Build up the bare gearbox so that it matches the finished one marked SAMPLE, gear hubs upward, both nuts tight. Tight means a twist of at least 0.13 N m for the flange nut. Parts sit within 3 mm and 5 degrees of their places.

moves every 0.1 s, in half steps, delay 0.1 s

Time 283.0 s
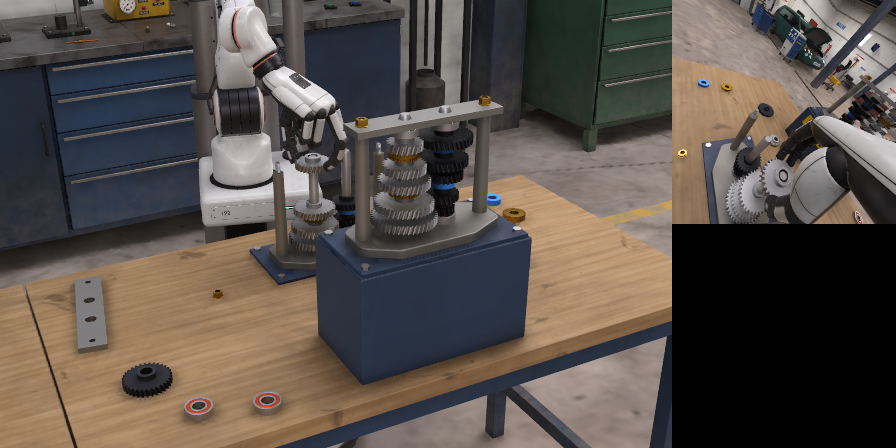C525 R483661673500600500592500460059t521524677i535604678m509605678r486561580l469560572e431577782

R499508501
R499508501
R497508500
R497508500
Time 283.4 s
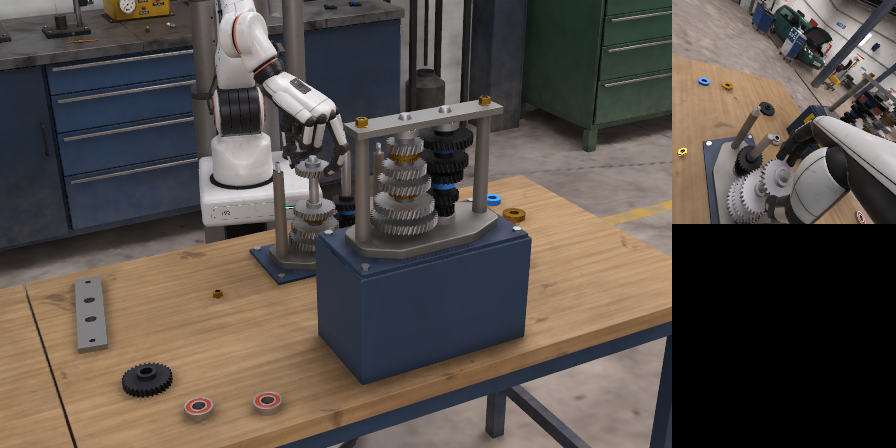C525 R483664673500600500592500460059t521524677i534604678m509605678r486561580l469560572e432576781

R499508501
R499508501
R497508500
R497508500
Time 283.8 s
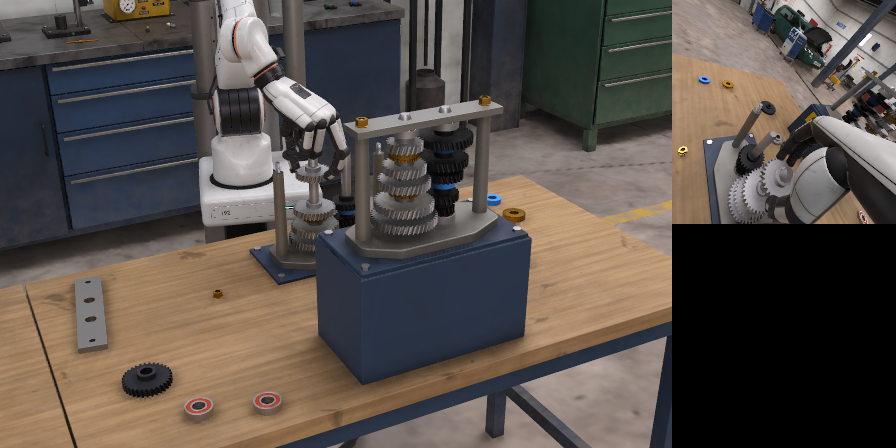C525 R483666673500600500592500460059t521524677i534604678m509605678r486561580l469560572e432576781

R499508501
R499508501
R499508501
R499508501
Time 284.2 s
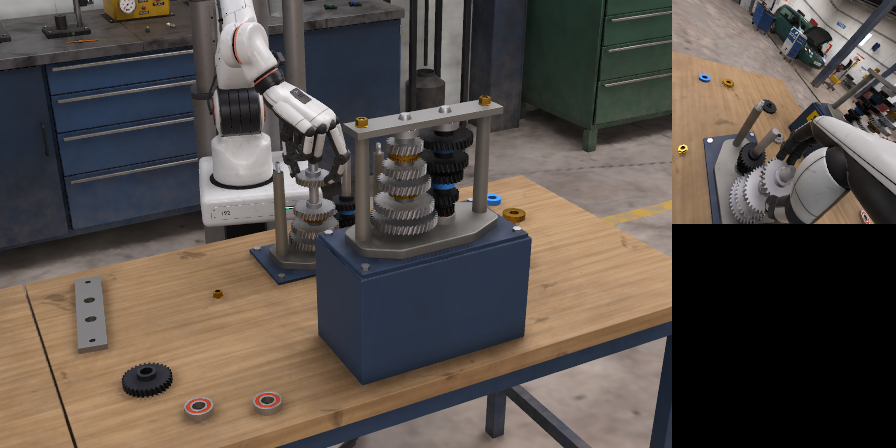C525 R483669673500600500592500460059t521524677i534604678m509606678r486561580l469560572e432576780

R497508500
R497508500
R499508501
R499508501
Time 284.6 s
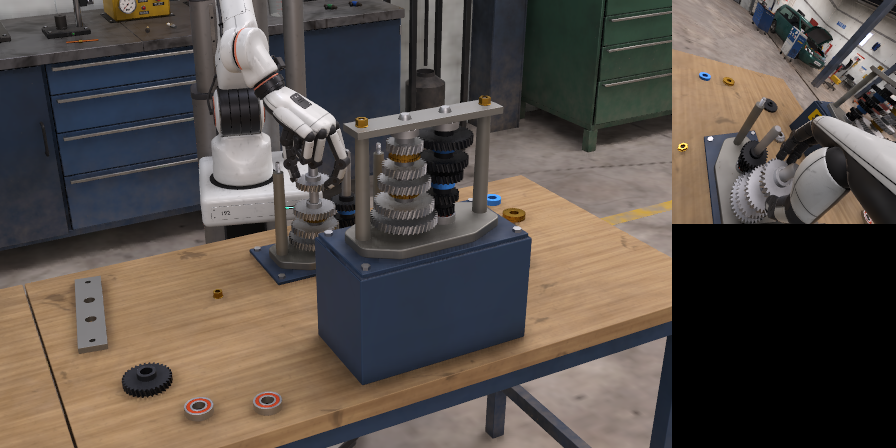C525 R483671673500600500592500460059t521524677i534604678m509606678r486561580l469560572e432576779

R497508500
R497508500t503529494
R499508501
R499508501
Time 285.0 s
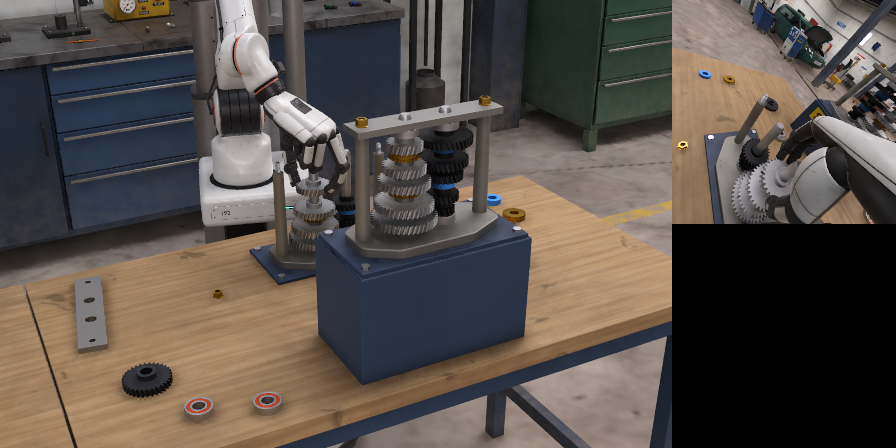C525 R483674673500600500592500460059t521524677i534604678m509606678r486561580l469560572e432576778

R497508500
R497508500
R499508501
R499508501
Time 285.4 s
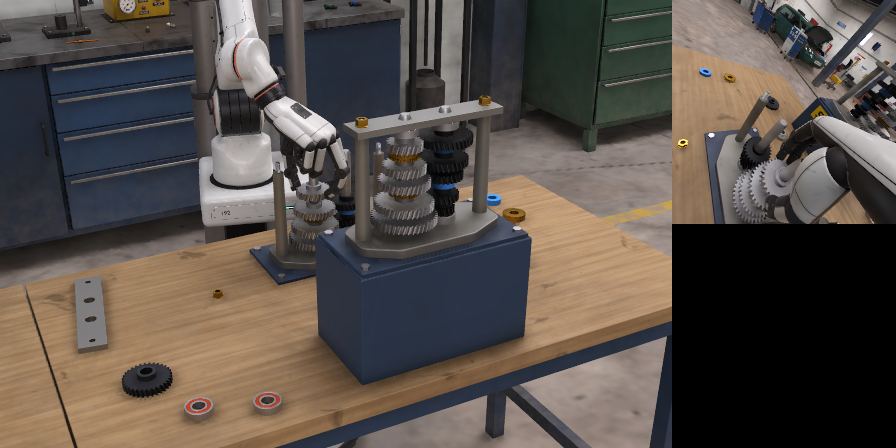C525 R482676673500600500592500460059t521524677i534604678m509605678r486561580l469560572e432576777

R499508501
R499508501
R499506501
R499502501
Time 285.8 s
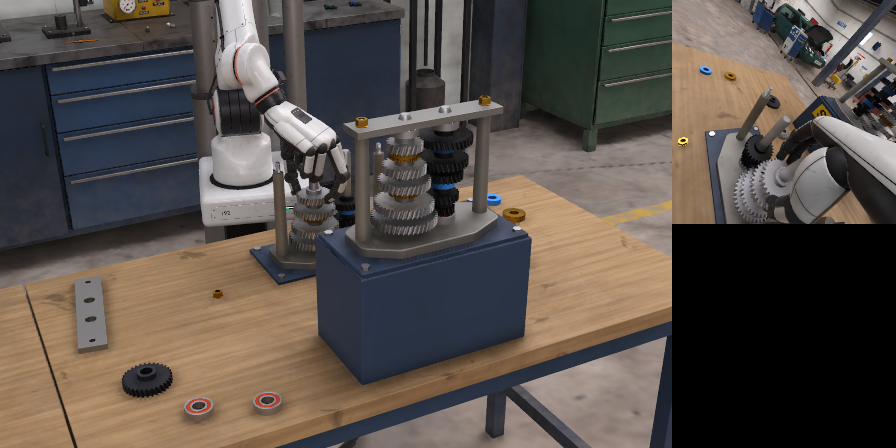C525 R483679673500600500592500460059t521524677i534604678m509605678r486561580l469560572e433576776

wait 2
R499498501t502521497i498488498m501489497
Rt500506499i499497499m500497499
Rt500499500i500501500m500501500
Rt500499500i500501500m500501500
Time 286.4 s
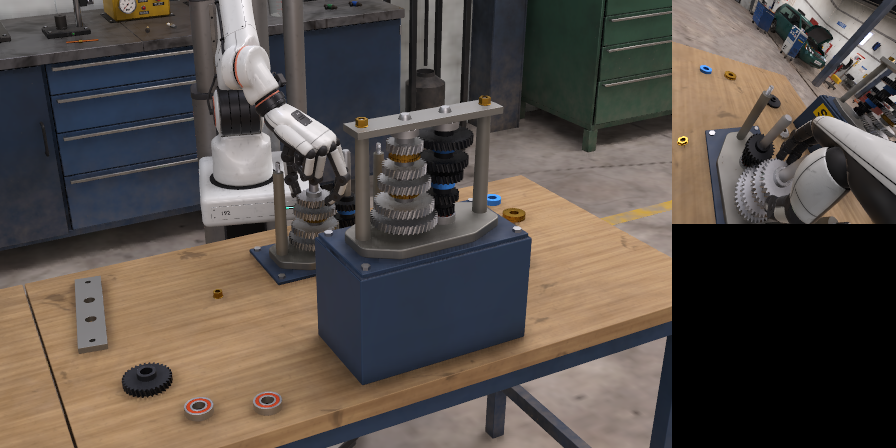C525 R483680673500600500592500460061t521523677i534605678m509606678r486561580l469560572e433576776

Rt500499500i500502500m500502500
Rt500498500i500502500m500502500
Rt500495500i500508500m500506500r500499502l500499502
Rt500491500i500512500m500510500r500499505l501497504
Rt500494500i499509500r500498505l501497508
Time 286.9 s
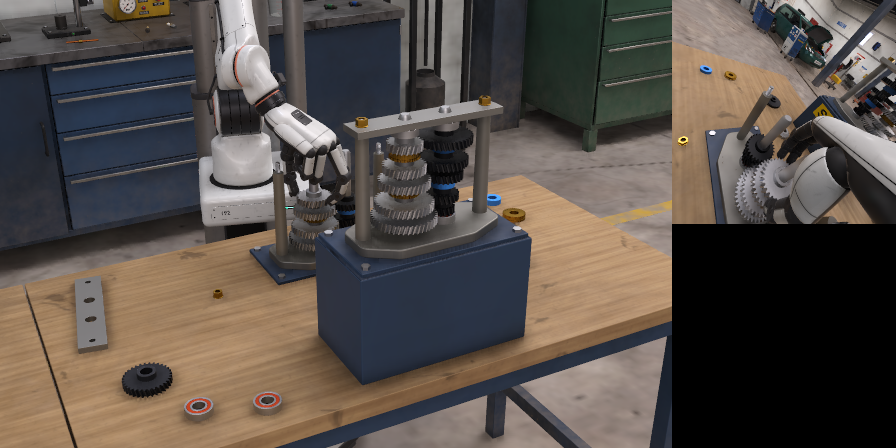C525 R483680673500600500592500460072t521518677i534612678m509612678r486560581l469559574e433576776

Rt500498500r500498509l500499505
Rl500499503
Rr500499506l500500502
Rl501500502
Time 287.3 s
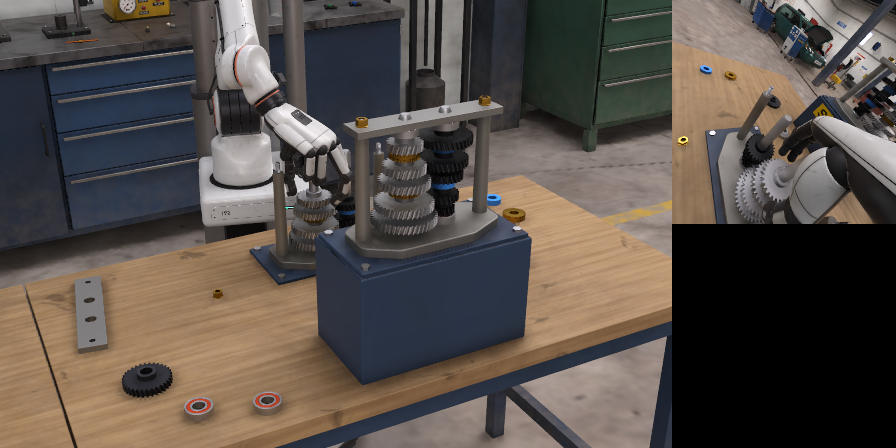C525 R483680673500600500592500460083t521514677i533618678m509618678r486557591l469556580e433576776

Rr500500502l501500502
R497496500l501500502
R497482500r500500501l500500502
R500464500
R500446500l500499501
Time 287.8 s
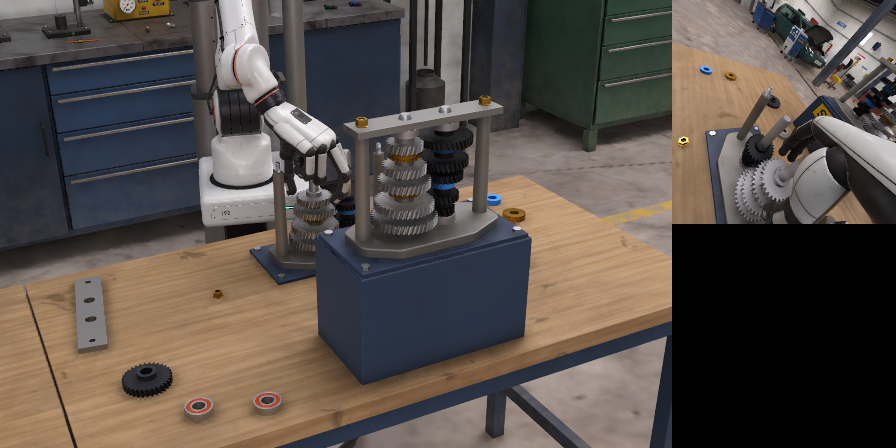C525 R482678673500600500592500460083t521514677i533618678m509618678r486557593l470556583e432576777

R499432501l501499501
R499418501
R499416501
R499416499
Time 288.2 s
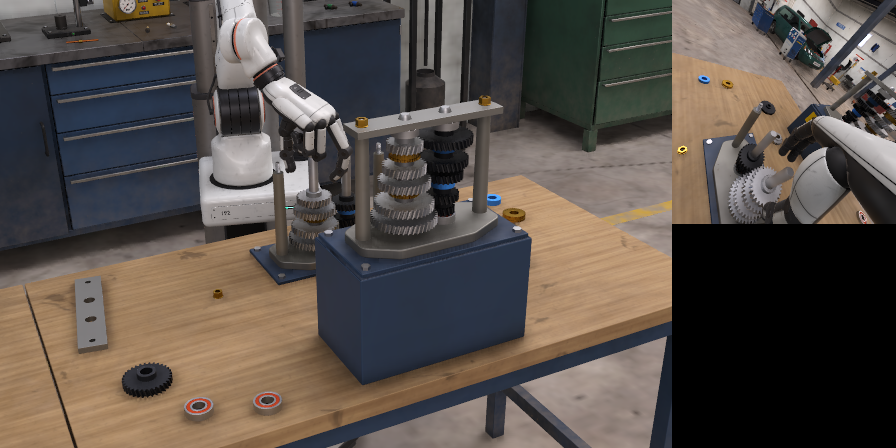C525 R482664673500600500592499460083t521514677i533618678m509618678r486557594l470555584e432577782

R499430499
R497460500
R497486500
hold
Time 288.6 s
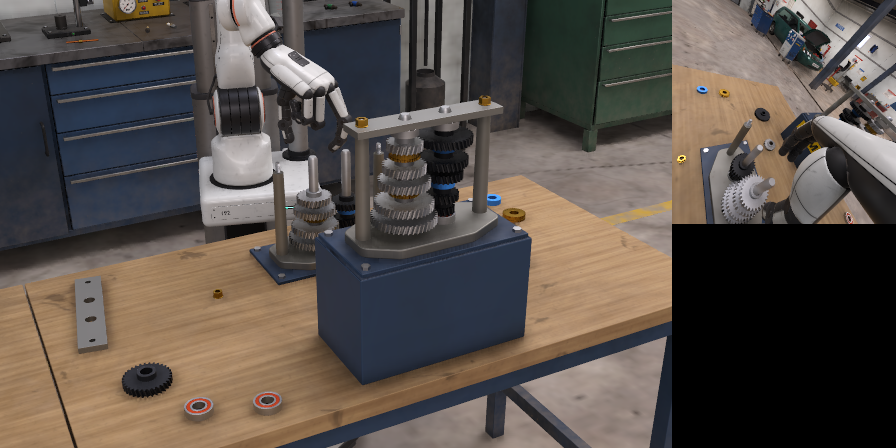C525 R482650673500600500592500460083t521514677i533618678m509619678r486557594l470555584e431577784

hold
R483498480500502500500t500496500i500504500m500504500
R466494457500506500500t500491500i500509500m500509500
R452494439500512500500t500491500i500509500
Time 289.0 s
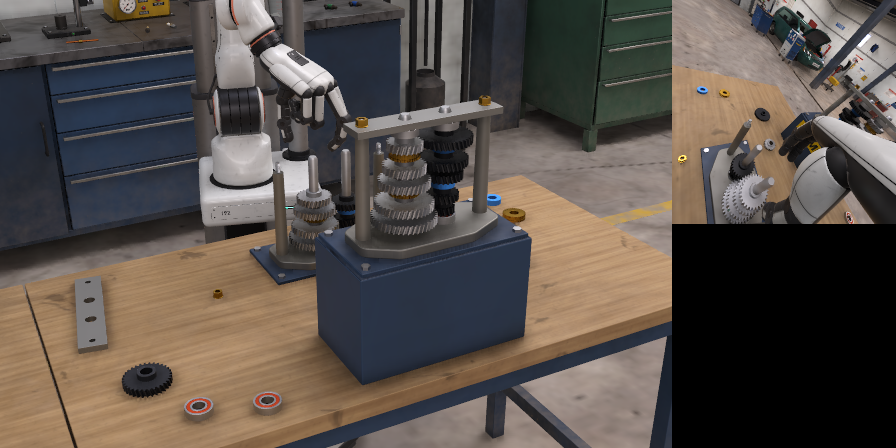C525 R481649672500600500591500459084t521514677i533619678m509620678r486557594l470555584e432577783

R448494432500514500500
R444496427500516500500
R444498424499520501500
R444504424497522500500
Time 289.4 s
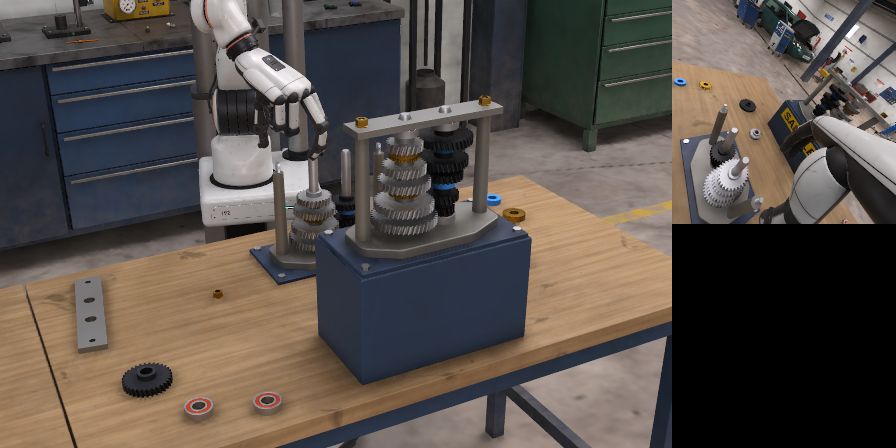C525 R470648657501600501587500451101t521505677i533628679m509627678r486557594l470555584e434576772

R446510425497522500500m500501500
R447516424499522501500
R451520422499524501500
R454524422496526502500
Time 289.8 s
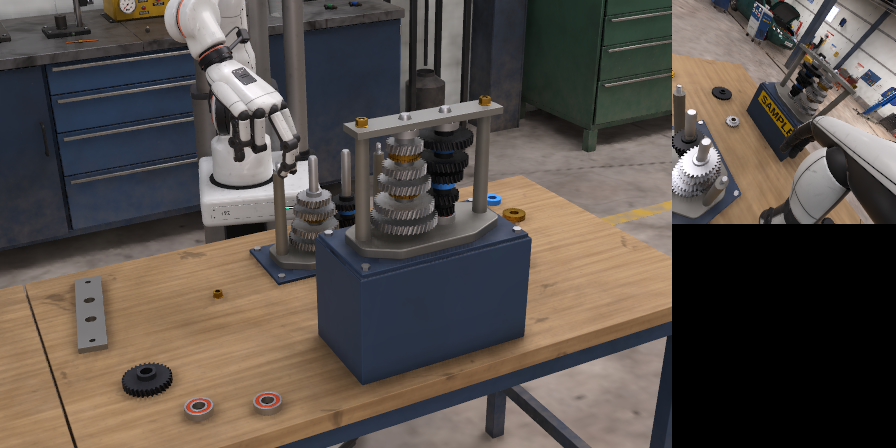C525 R458650641501600501578500437102t521505677i533628679m509628678r486557594l470555584e434576760

R454526425496524502500
R454526425496524502500
R454526422496526502500
R456526423497526500500
